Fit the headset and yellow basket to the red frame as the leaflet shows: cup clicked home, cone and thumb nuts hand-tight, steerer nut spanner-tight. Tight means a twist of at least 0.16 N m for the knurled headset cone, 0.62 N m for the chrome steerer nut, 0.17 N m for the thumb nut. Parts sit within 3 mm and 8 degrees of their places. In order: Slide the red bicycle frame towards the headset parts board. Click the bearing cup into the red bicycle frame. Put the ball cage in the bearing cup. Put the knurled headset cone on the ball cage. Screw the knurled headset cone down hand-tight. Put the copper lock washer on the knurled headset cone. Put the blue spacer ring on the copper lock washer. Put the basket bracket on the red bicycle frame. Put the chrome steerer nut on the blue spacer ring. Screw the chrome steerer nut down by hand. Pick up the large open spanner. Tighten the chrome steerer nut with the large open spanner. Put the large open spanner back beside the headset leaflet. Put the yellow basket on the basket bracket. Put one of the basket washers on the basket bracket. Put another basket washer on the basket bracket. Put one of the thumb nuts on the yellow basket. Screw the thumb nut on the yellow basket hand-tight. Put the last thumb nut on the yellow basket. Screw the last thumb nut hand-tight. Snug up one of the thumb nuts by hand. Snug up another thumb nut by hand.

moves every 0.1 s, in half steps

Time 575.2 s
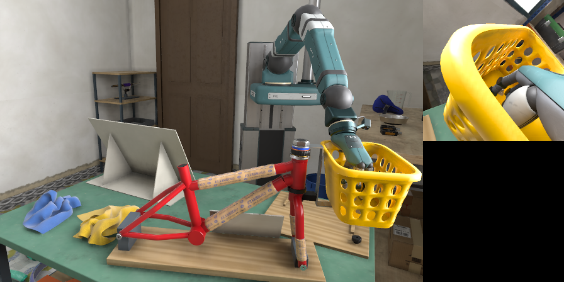C515 R583573423500600500505500400011t503528625i528563625m507545570e575465520

Rt498510499i502491499
Rt507512499i496488498
Rt510513498i493487496
R500500500t511509499i494491497
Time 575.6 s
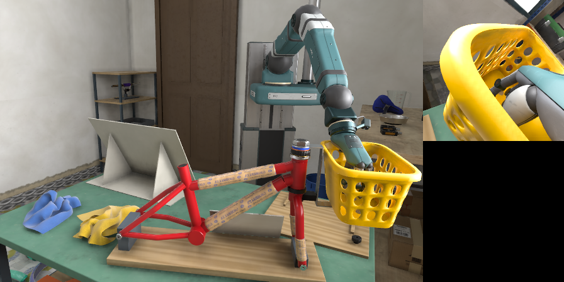C515 R583572423500600500505500400002t503534624i528556625m507545570e575465520

Rt511508499
hold
Rt512509498i495491496
Rt512510497i494491496
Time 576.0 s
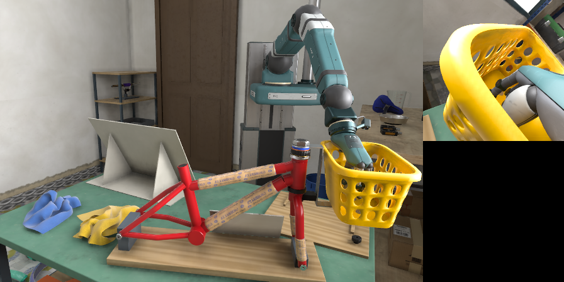C515 R583572423500600500505500400005t505531625i525558626m507545570e575465520

Rt513511497i494491496
Rt513512496i495490495
Rt512513496i496489495
Ri497488496
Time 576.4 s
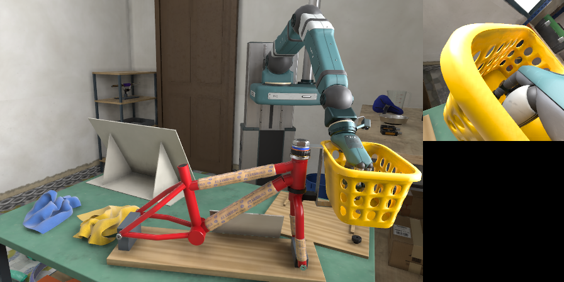C515 R583573423500600500505500400010t512528625i518562625m507545570e575465520

Rt505499500i497501500
Rt503497500i499504500
Rt501496500i500504500
Rt496497500i504503500
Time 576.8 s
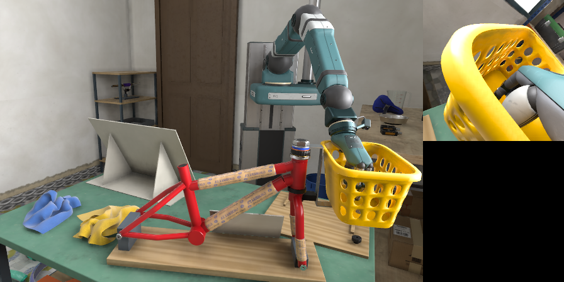C515 R583573423500600500505500400015t515525625i516566626m507545570e575465520

Rt490501500i509499500
Rt486505500i513495500
Rt487507500i512493500
Rt495508499i506492499
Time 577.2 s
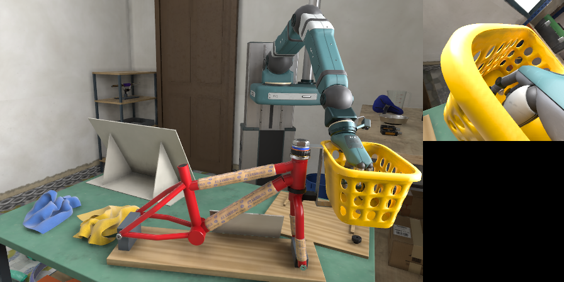C515 R583573423500600500505500400009t501529625i530561626m507545570e575465520

Rt504511499i498490498
Rt510513498i493487496
Rt512509499
Ri494491497
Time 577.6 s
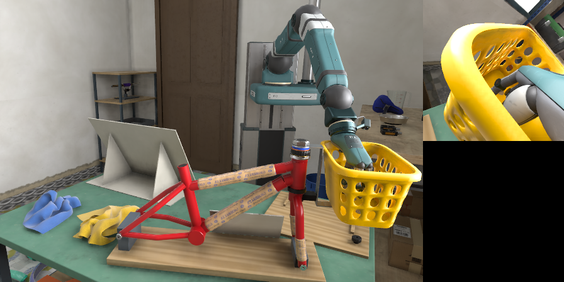C515 R583573423500600500505500400002t503533624i528556625m507545570e575465520

Rt511508499
Rt511509498i494491496
Rt512510497i494491496
Rt512511497i494490496
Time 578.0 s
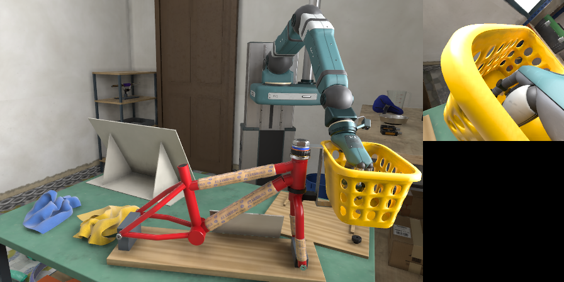C515 R583573423500600500505500400007t507530625i523560626m507545570e575465520

Rt512512496i494490495
Rt511513496
Ri497488496
Rt503501499i497500500
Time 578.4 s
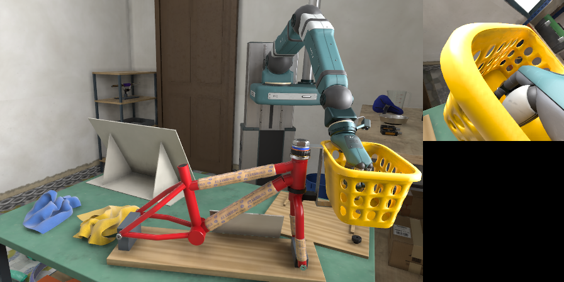C515 R583573423500600500505500400010t515528625i516562626m507545570e575465520

Rt501498499i498503500
Rt500496500i499504500
R500500500t498497500i502503500
Rt493500500i508501500
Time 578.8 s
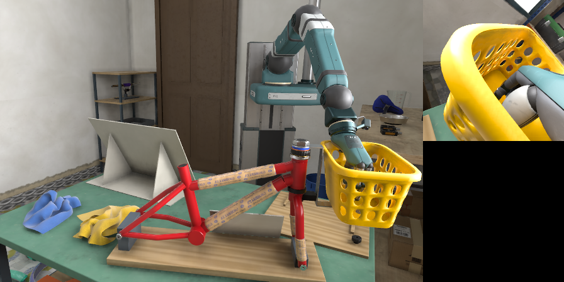C515 R583573423500600500505500400015t515525624i515565626m507545570e575465520

Rt487503500i512497500
Rt486507500i513494500
Rt491508500i508493500
Rt500510499i501491498
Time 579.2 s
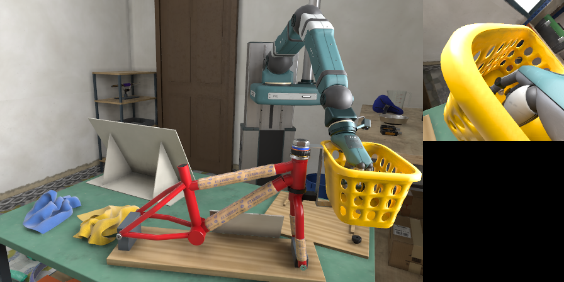C515 R583573423500600500505500400006t500531625i530560626m507545570e575465520

Rt508512499i495488497
Rt511513498i493487496
Rt512508499i495491497
Ri495492497
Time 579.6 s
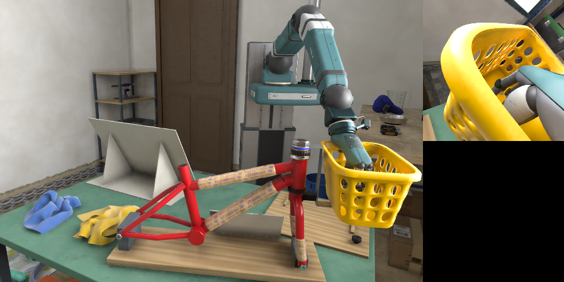C515 R583573423500600500505500400002t503533624i527556625m507545570e575465520

Rt512508498i495492496
Rt512509498i494492496
Rt512510497i494491496
Rt512511497i494491496
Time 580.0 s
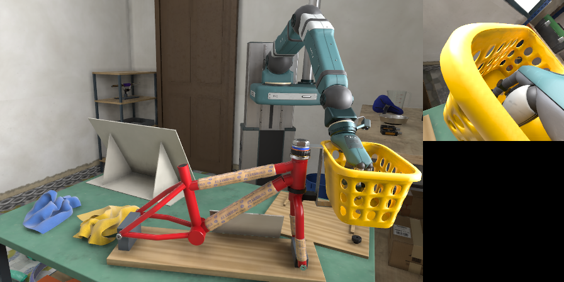C515 R583573422500600500505500400007t508530625i522559626m507545570e575465520

Rt511512496i495490496
Rt510513496i496489496
hold
Rt503499500i498502500
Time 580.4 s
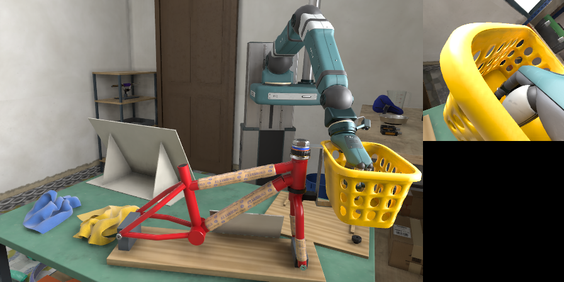C515 R583573422500600500505500400010t515528625i516561625m507545570e575465520

Rt501496500i499505500
Ri501505500
Rt495498500i505503500
Rt489501500i510499500
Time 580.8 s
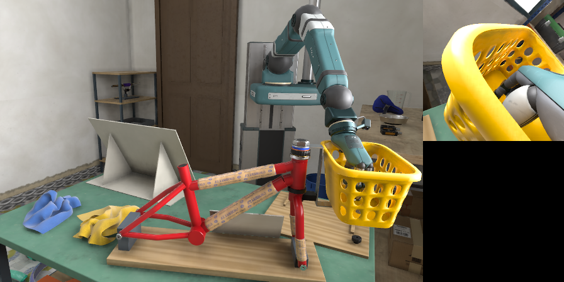C515 R583573423500600500505500400016t513525625i518566626m507545570e575465520

Rt485505500i513495500
Rt489507500i511493500
Rt497509499i504492499
Rt506512499i497489498
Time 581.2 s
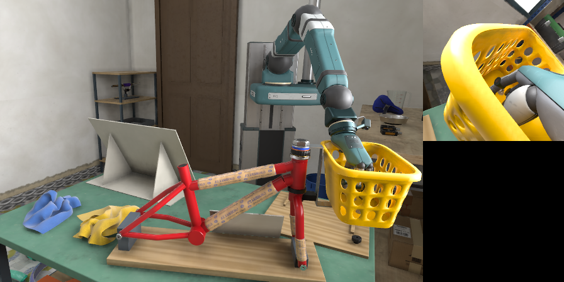C515 R583573423500600500505500400004t501532625i530558625m507545570e575465520

Rt510513498i493487496
Rt511509499i494491497
hold
Rt511508499i495492497
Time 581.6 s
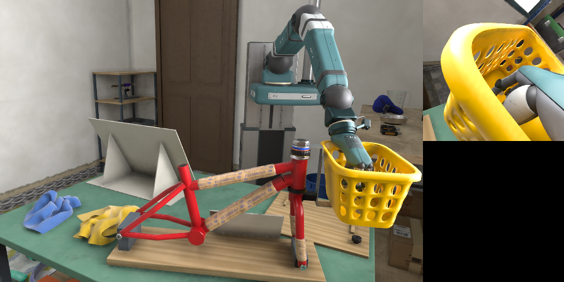C515 R583573423500600500505500400003t504533625i526557625m507545570e575465520

Rt511509498i495492496
Rt512510497i494491496
Rt512511497i494491496
Rt512512496i495490496
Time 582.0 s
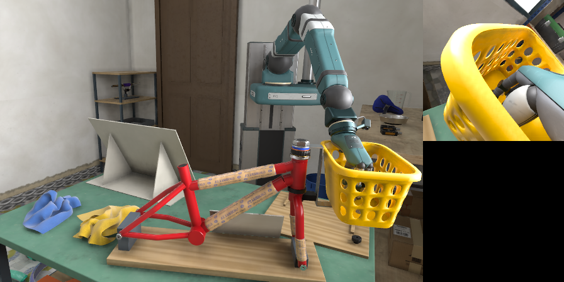C515 R583573422500600500505500400008t509530625i520560626m507545570e575465520

Rt511513496i496489496
Rt510514496
Rt504500500i497501500
Rt502497499i499504500
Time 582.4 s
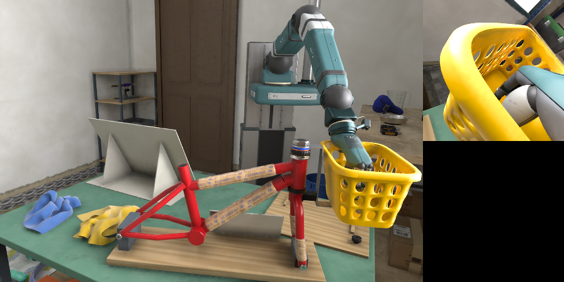C515 R583573423500600500505500400011t515528625i515563626m507545570e575465520

Rt501496499i500505500
Rt497497499i503503499
Rt491500500i508500500
Rt487504500i513496500
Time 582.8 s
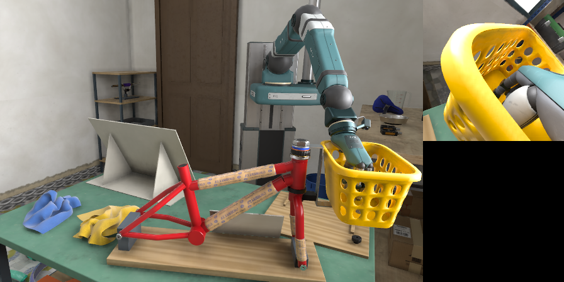C515 R583573423500600500505500400015t510525624i521566625m507545570e575465520

Rt487507500i513494500
Rt493508500i507493500
Rt502510500i499490499
Rt509513499i494487497
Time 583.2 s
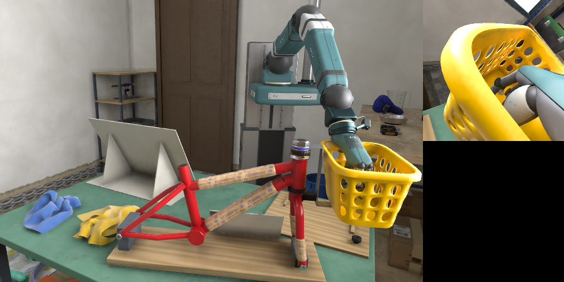C515 R583573423500600500505500400003t502533624i529557625m507545570e575465520

Rt510513498i493487496
Rt511508499i494491497
Ri494491496
Rt511508498i494491496
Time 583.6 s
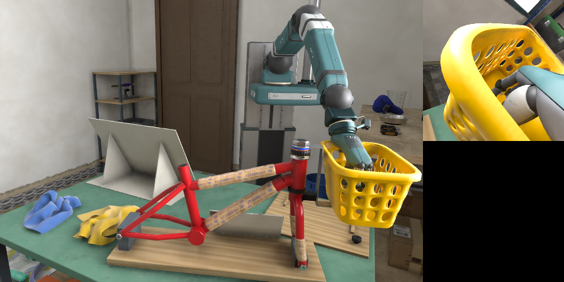C515 R583573423500600500505500400004t504532625i526557626m507545570e575465520

Rt512509497i495491495
Rt513510497i495491496
Rt513511497i495490496
Ri495489496
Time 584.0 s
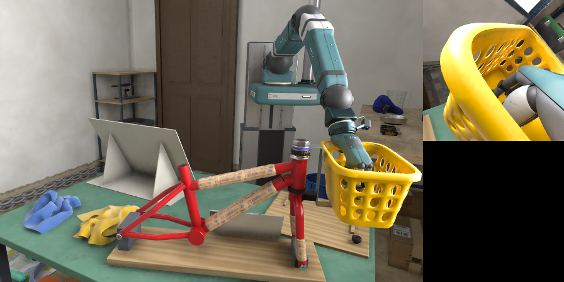C515 R583573422500600500505500400009t509529625i520561626m507545570e575465520

Rt511514496i496488496
hold
Rt504499499i498503499
Rt502496499i499505499
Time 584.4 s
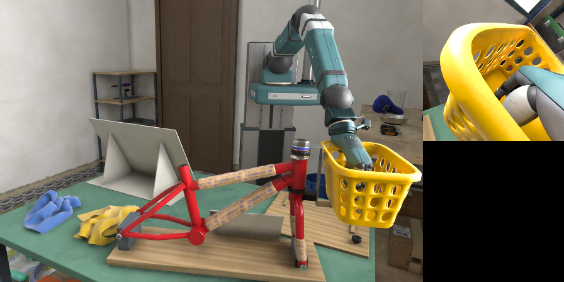C515 R583573423500600500505500400012t515527625i516563626m507545570e575465520

Rt499496499i501504499
Rt494498500i506502500
Rt488502500i511498500
Rt486506500i513494500
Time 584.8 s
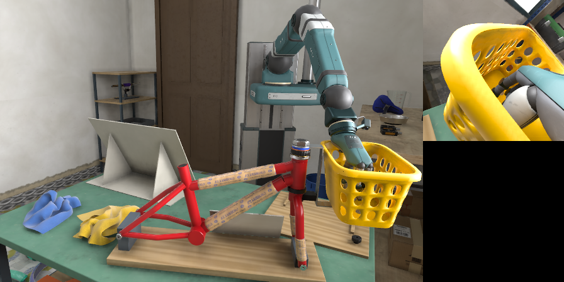C515 R583573423500600500505500400015t507525624i524565625m507545570e575465520

Rt490508500i510493500
Rt498510500i502491499
Rt507512499i496488498
Rt510513498i493487496
